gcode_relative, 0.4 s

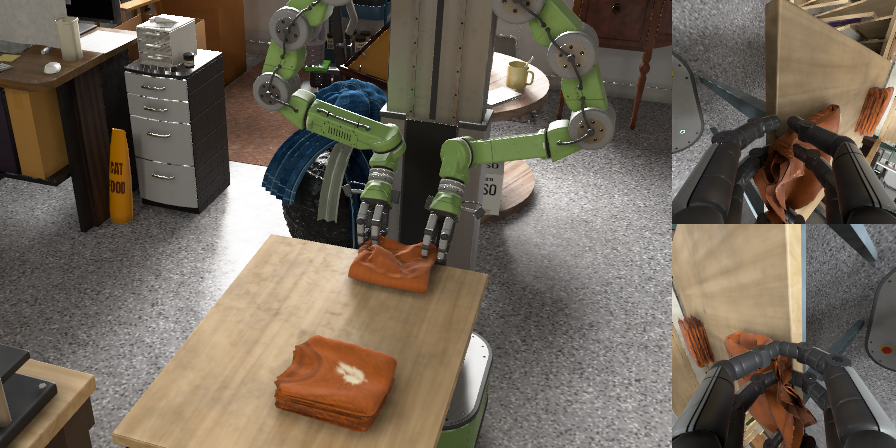R 251 -64 21, 67 5 -74, -74 4 -67, 0, tips 19 -8 144, 18 1 140, -18 8 142, -18 -10 144. L 250 92 20, 67 -5 -74, 74 3 67, 6, tips 18 10 146, 18 -12 147, -18 -13 147, -18 16 147. Base. Camera 1822 387 1024, -82 -28 -50, -33 94 1

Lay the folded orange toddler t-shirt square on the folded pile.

T1 M100 (thumb) 0.0 -21.6 13.0
T1 M100 (index) 0.0 29.1 19.2
T1 M100 (middle) 0.0 34.5 20.0
T1 M100 (ring) 0.0 -35.4 21.0
T2 G91 G1 X0.0 Y0.0 Z0.0 A0.0 B0.0 C0.0 S0.0
T2 M100 (thumb) 0.0 -6.1 0.0
T2 M100 (index) 0.0 5.5 0.1
T2 M100 (middle) 0.0 5.4 0.3
T2 M100 (ring) 0.0 -5.5 -0.2
